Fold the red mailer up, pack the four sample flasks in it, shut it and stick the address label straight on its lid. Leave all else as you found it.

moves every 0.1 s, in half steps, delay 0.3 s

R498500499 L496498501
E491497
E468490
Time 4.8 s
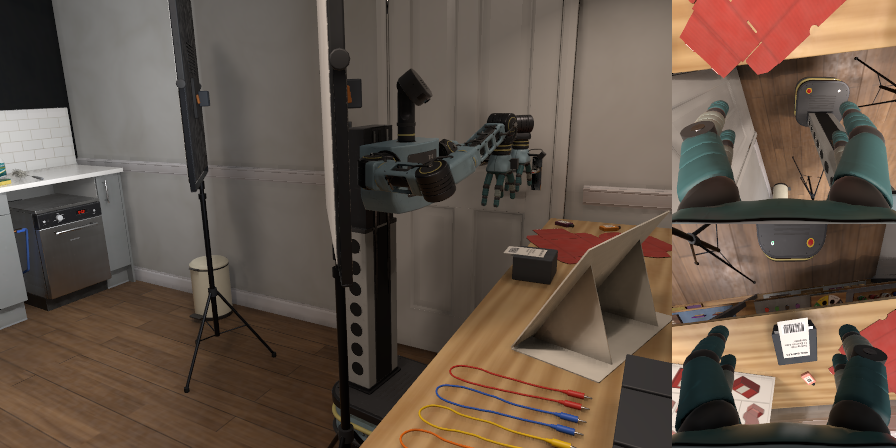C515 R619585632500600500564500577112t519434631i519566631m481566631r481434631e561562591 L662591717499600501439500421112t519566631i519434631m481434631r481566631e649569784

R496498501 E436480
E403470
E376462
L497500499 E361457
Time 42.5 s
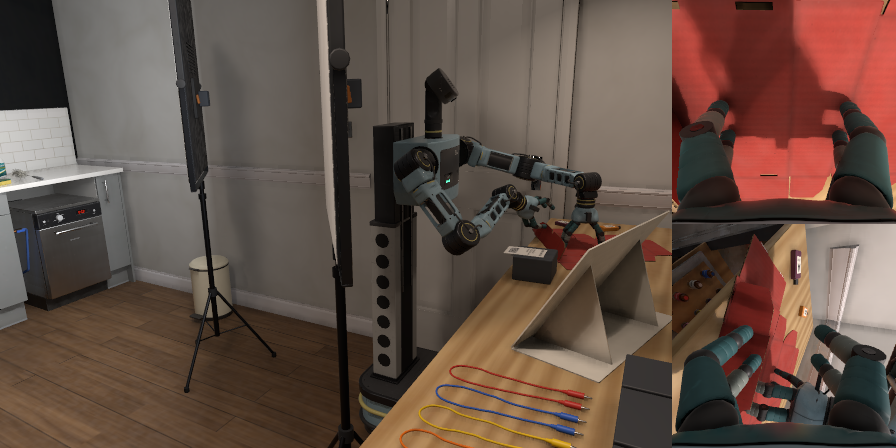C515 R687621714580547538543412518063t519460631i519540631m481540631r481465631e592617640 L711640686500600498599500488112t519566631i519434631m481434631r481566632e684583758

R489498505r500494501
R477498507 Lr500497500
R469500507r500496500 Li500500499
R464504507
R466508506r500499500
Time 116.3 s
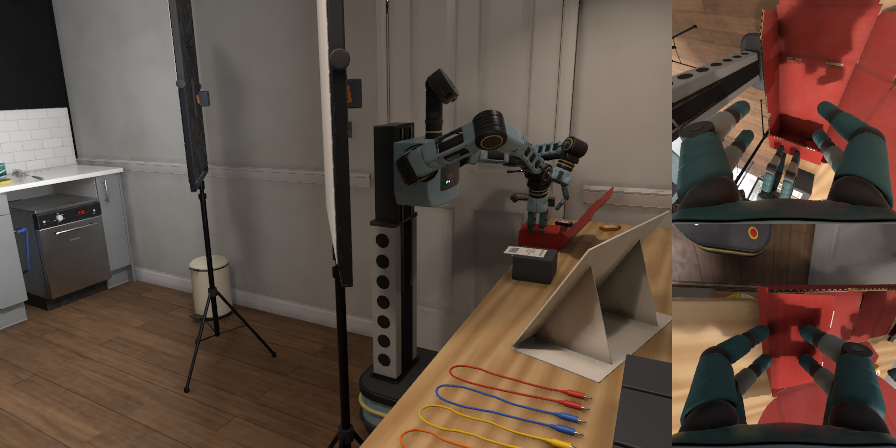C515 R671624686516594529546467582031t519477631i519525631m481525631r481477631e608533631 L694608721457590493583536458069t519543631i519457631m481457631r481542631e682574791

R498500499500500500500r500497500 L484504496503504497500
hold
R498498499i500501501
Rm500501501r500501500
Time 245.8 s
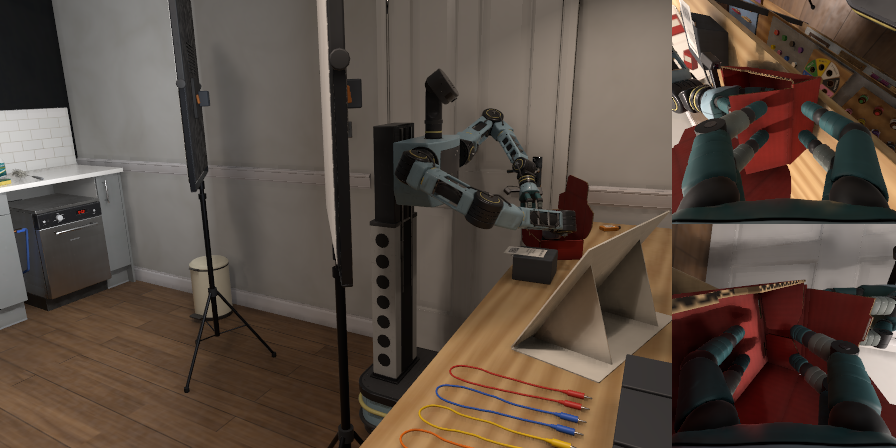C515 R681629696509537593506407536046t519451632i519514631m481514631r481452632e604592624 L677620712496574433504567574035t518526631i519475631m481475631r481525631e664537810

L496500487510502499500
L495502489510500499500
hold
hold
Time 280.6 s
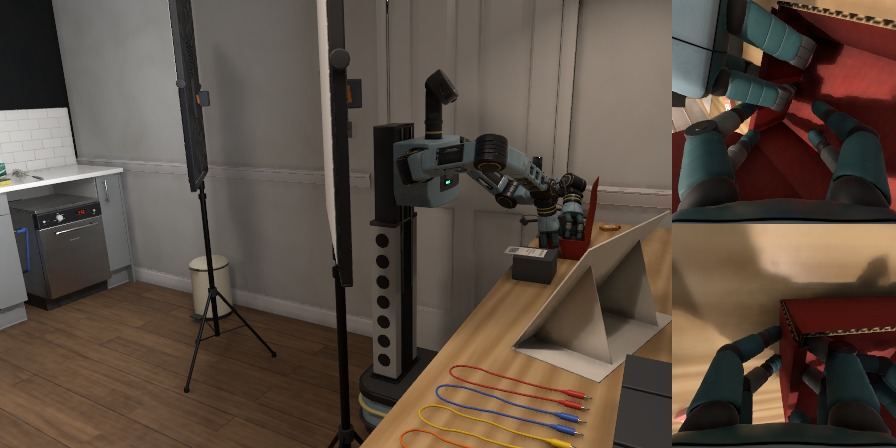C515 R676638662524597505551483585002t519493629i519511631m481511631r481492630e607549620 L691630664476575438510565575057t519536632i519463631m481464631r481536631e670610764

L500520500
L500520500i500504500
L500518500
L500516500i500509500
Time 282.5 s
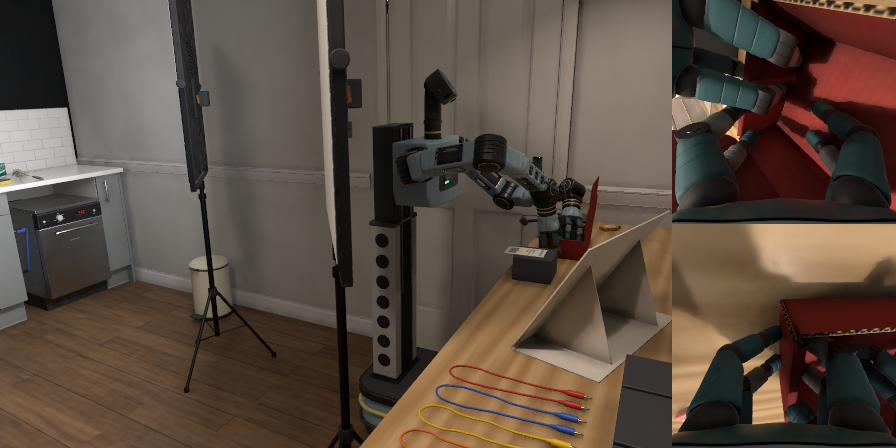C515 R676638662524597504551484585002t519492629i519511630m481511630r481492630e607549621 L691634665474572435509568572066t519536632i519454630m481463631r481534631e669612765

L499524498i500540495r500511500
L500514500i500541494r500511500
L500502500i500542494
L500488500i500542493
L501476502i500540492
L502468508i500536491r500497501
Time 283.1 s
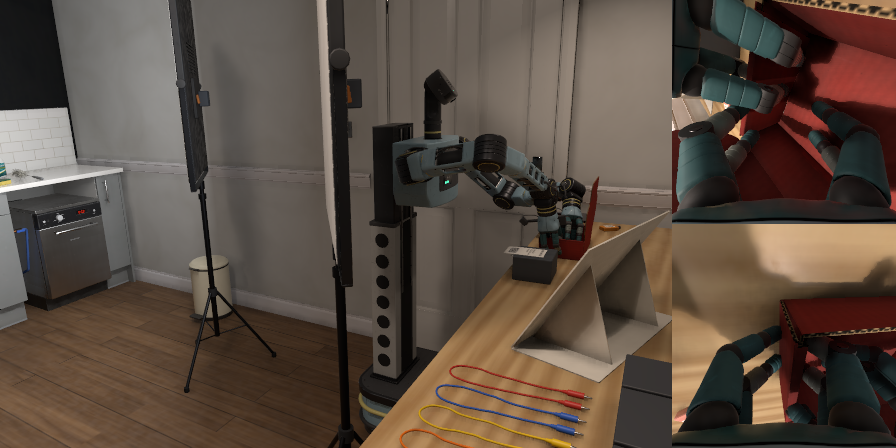C515 R676638662524597504551484585002t519493629i519511631m481511630r481492630e607549621 L691633665474572435509568572063t519536632i519457631m481463631r481538631e669611765

L506462513i500522493r500493500
Rt500521488i500462471m500462471r500535474 L508454520i500482503r500492500
L508456527i500471506
L507464531i500472505
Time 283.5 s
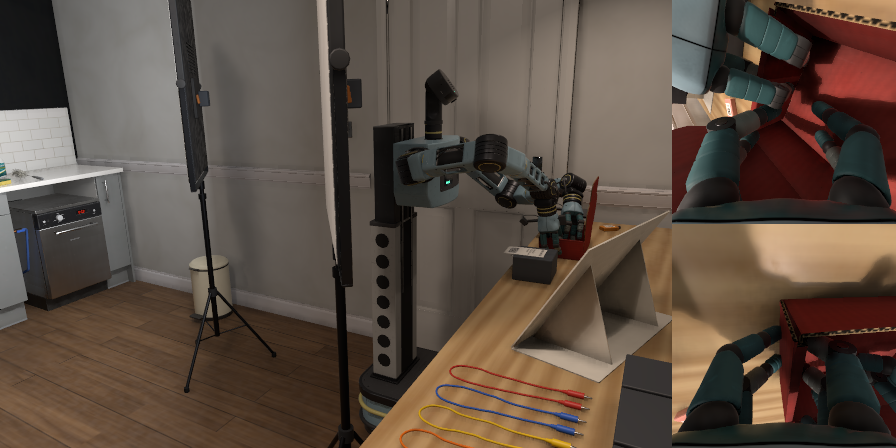C515 R676638662524597505551483585002t519492629i519511631m481511630r481492630e607549620 L692628666475574438509566575026t519536632i519495625m481463631r481542631e671609765

L509470529i500483502
L506482521
hold
hold
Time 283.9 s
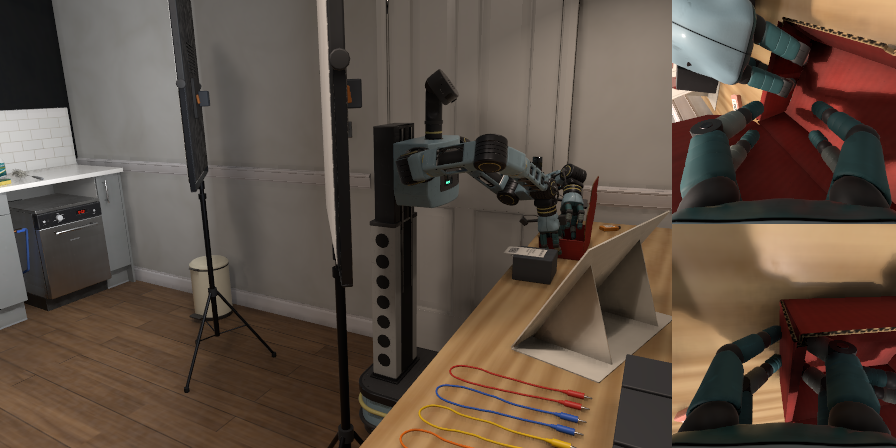C515 R676638662524597505551483585002t519492630i519511630m481511630r481492630e607549620 L693622670476575438510566575052t519536632i519469631m481463631r481537631e672607767

hold
hold
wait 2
L499500498
hold
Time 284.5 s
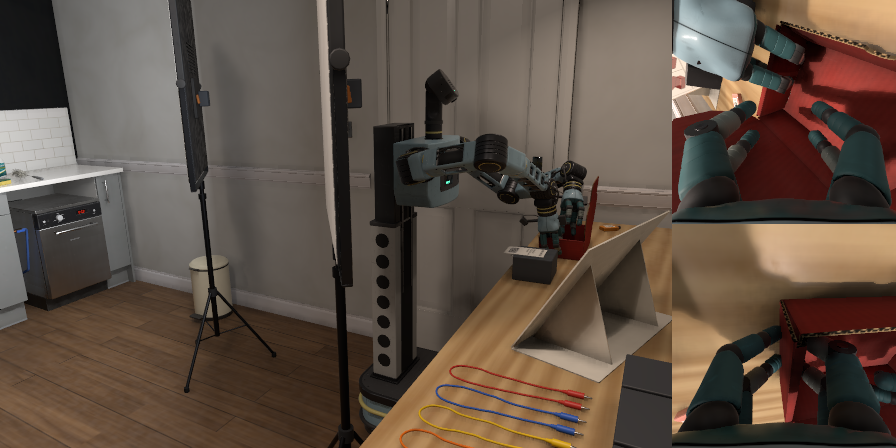C515 R676638662524597505551483585002t519492630i519511630m481511630r481492630e607549620 L694620672476575438510565575057t519536632i519463631m481463631r481537631e673607769

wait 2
E508497
E532491
E564482
E591475
E602472
E592475
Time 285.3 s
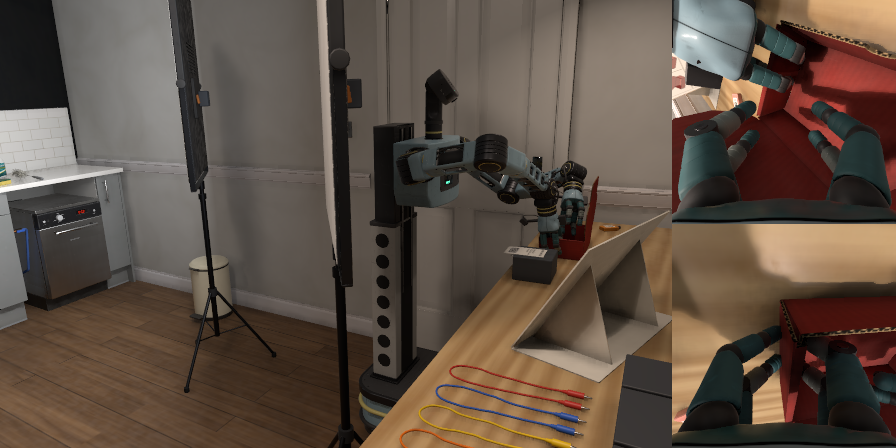C515 R676638662524597505551483585002t519492630i519511630m481511630r481492630e607549620 L694620672476575438510565575057t519536632i519463631m481463631r481537631e673607769

E563483
hold
hold
Rt500521489m500462470r500535475
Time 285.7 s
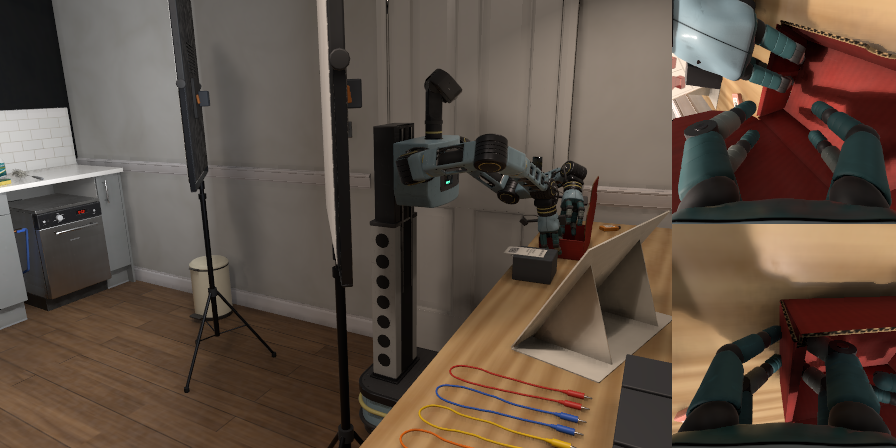C515 R676638662524597505551483585002t519492630i519511630m481511630r481492630e607549620 L694620672476575438510565575057t519536632i519463631m481463631r481537631e673607769

hold
hold
hold
hold
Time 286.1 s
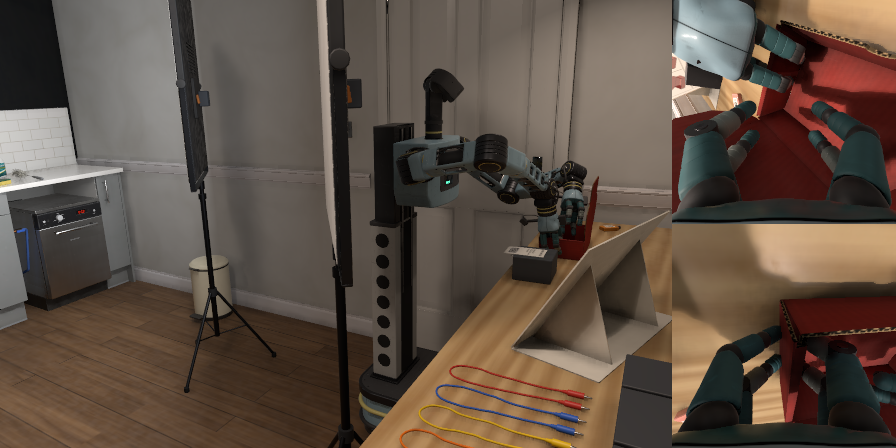C515 R676638662524597505551483584002t519492630i519511630m481511630r481492630e607549620 L694621672476575438510565575057t519536632i519463631m481463631r481537631e673607769

Le515474514
Le531444533
Le544420544
L500500500500500500500e545408543
Le542406536
Le534404527
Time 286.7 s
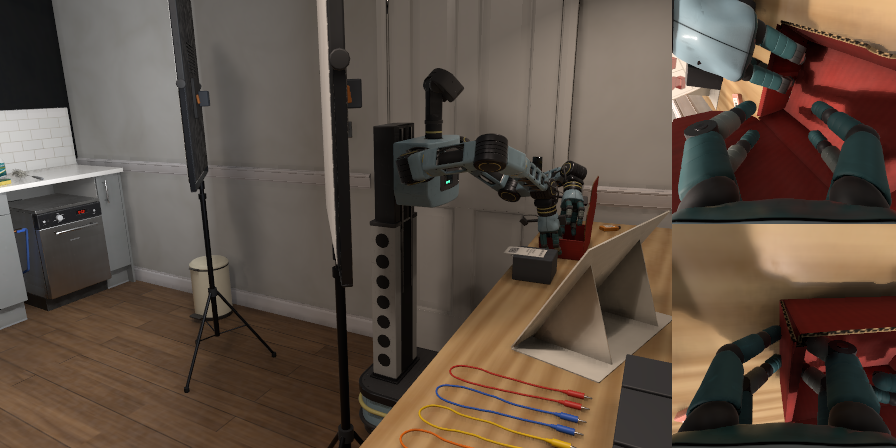C515 R676638662524597505551483584002t519492630i519511630m481511630r481492630e607549621 L694620672476575438510565575057t519537632i519463631m481463631r481537631e677600773

Le530406520
Le524406512
Le519410505
Le514410502
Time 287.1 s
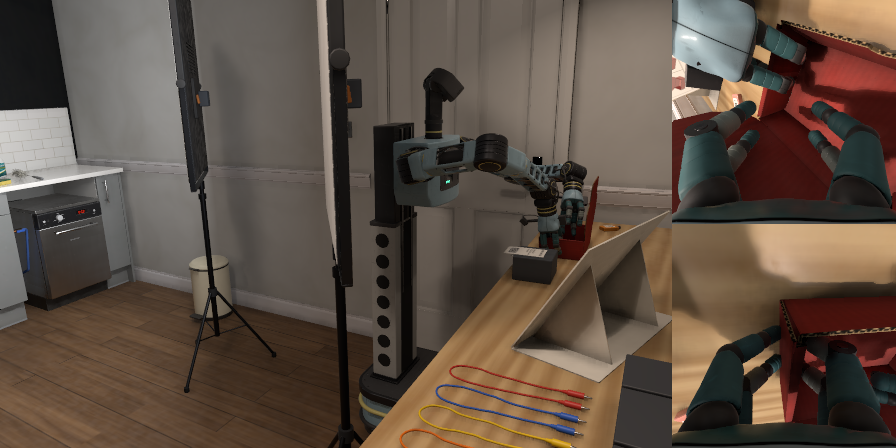C515 R676638662524597505551483584002t519492630i519511630m481511630r481492630e607549620 L694621671476575438511565575057t519537632i519463631m481463631r481537631e682588777

Le510416494
Re502502500 L500500502e508406486
Le505400479
Le500410475
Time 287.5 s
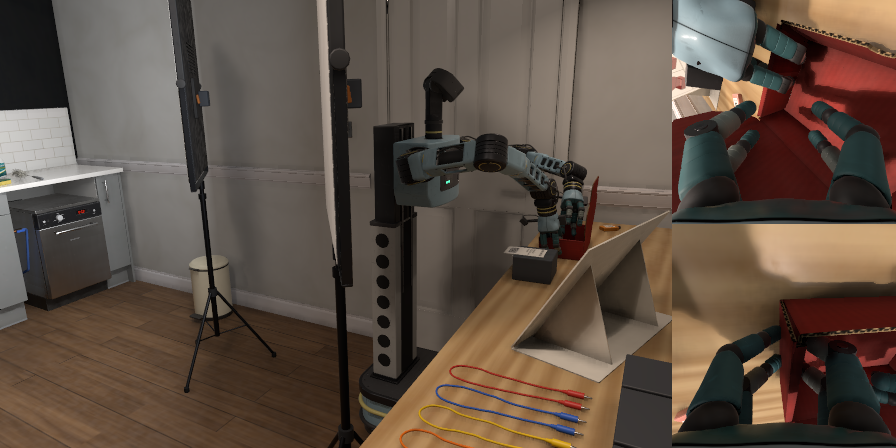C515 R676638662524597505551483584002t519492630i519511630m481511630r481492630e607549620 L694621672476575438510566575057t519537632i519463631m481463631r481537631e686574779

Le497422472
hold
hold
hold
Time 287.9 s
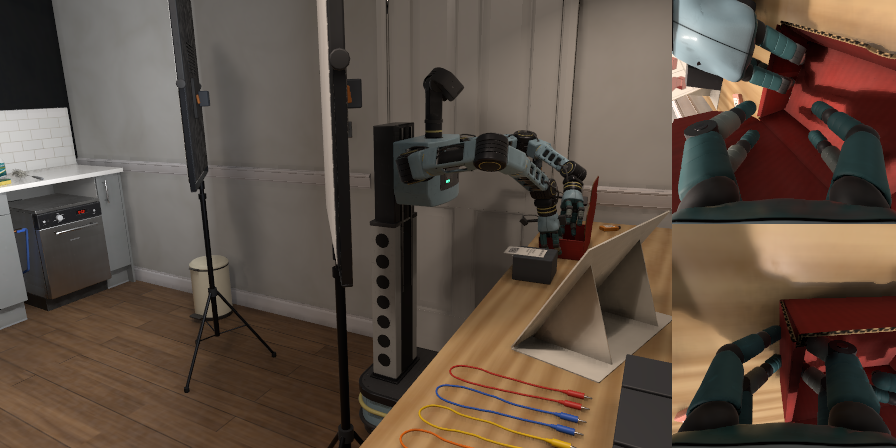C515 R676638662524597505551484584002t519492630i519511630m481511630r481492630e607548621 L694621672475574438510566575057t519537632i519463631m481463631r481537631e687558776

hold
hold
R496506499t500515493i500471482m500470481r500526485 L501492513503504497500
R498502500t500504498i500491496m500490496r500508497 L502484525505506495500
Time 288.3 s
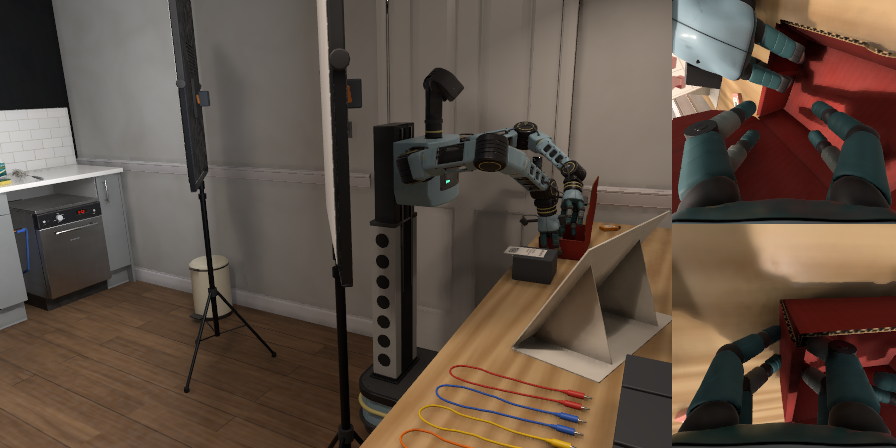C515 R676638662524597505551484584002t519492630i519511630m481511630r481492630e607548621 L694621672476575438510566575057t519537632i519463631m481463631r481537631e686552774

R498500500t500499500i500501500m500501500r500499500 L505476538508510492500
R496494499t500497500i500503500m500503500r500497500 L506472543511510490500
R492484500t500494500i500505500m500505500r500494500 L504470549513514491500
R490470499t500480500i500518499m500518499r500479499 L505470553513514489500
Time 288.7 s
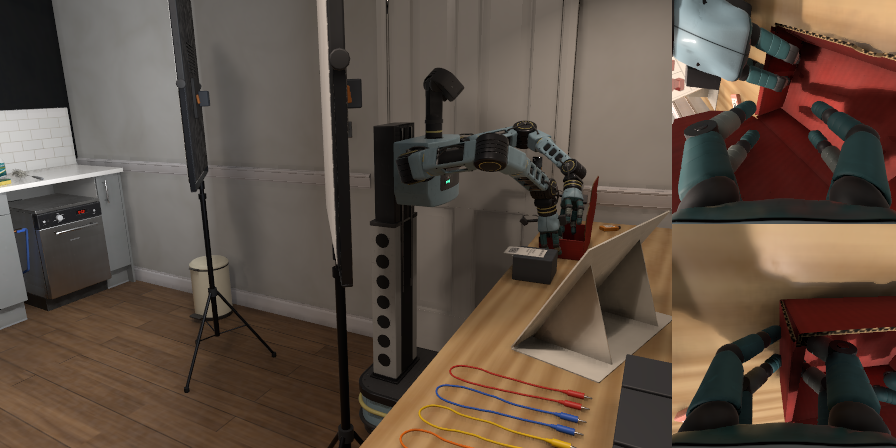C515 R676638662524597505551484584004t519491630i519512631m481512631r481491631e607548621 L695619675476576440513564576057t519537632i519463631m481463631r481537631e686551775

R486458498t500476501i500522500m500522500r500476500 L506468557513516489500
R486452498t500482501i500516500m500516500r500482500 L507468562516516487500
R486446498t500492500 L512472565516518487500e489494528
R488440497 L516478568518518488500e490498530
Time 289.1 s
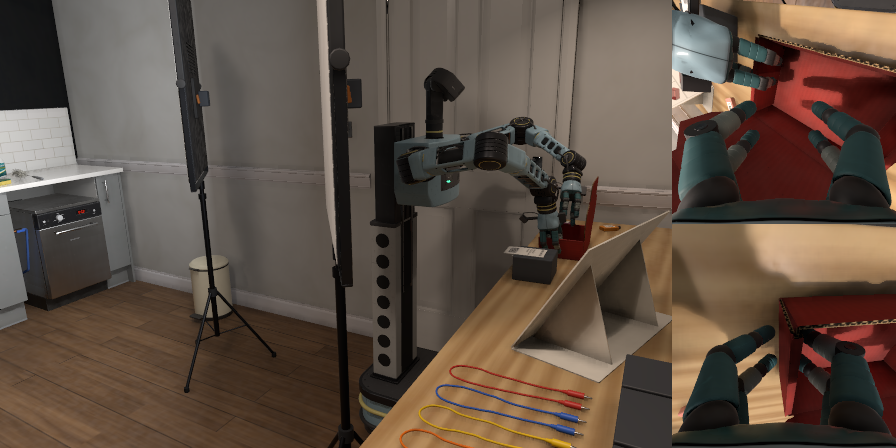C515 R675634662524597505551483584036t519474631i519527631m481526631r481475631e605546619 L696614684477582447524557578057t519537632i519463631m481463631r481537631e684547782

R488434497 L519484571518518488500
R490430498 L520488573516518488500
R491442494498496501500 L524494576516516487500e489514534
R494454482497490503500 L525498579516516488500
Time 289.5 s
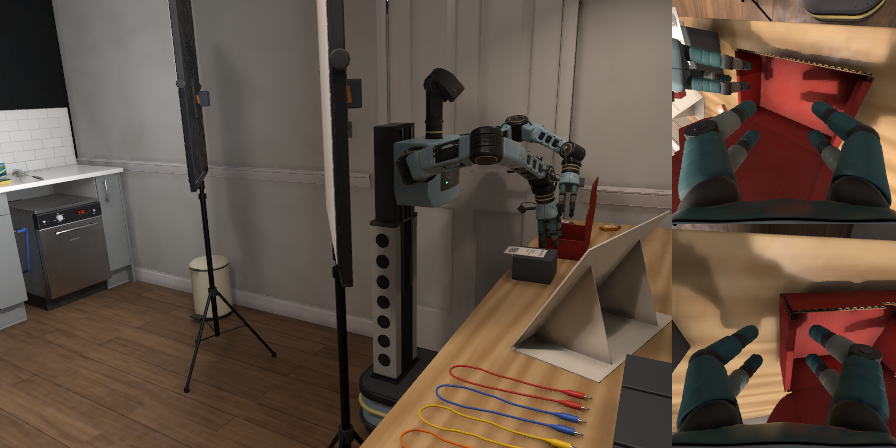C515 R674626662524597505551483584052t519466631i519534631m481534631r481467631e602543618 L698610694478587456534549580057t519537632i519463631m481463631r481537631e682546786

R497470462495484505500 L529500580516516488500
R500476442495478505500 L530502582516516488500
R504482420493476504500e479506478 L535502581516516488500
R504484406493476504500e477508478 L537500582516516488500
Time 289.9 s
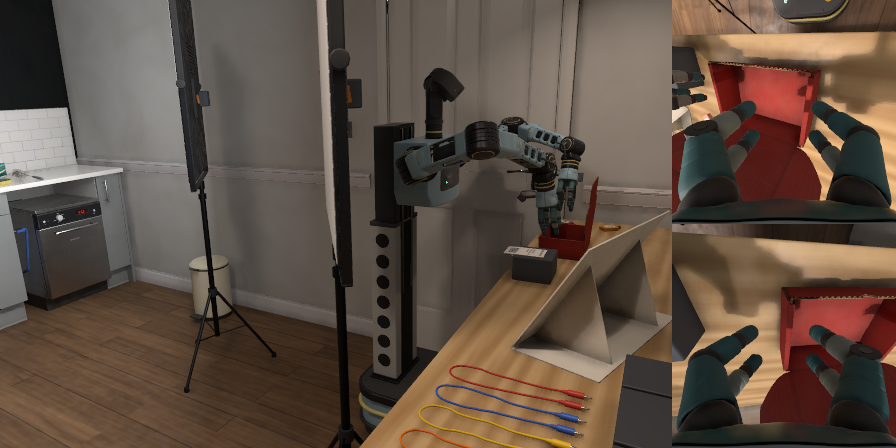C515 R673616660523597504548485586052t519466631i519534631m481534631r481466631e599539617 L703609707480592465545540580057t519537632i519463631m481463631r481537631e680547793

R507488401493476504500e482512481 L538498584516516488500e489516526
R511492402493474504500e487516484 L536498584516516487500e489520526
R516496407493476504500 L534498583518516488500
R519498412493480504500 L533498581518516488500
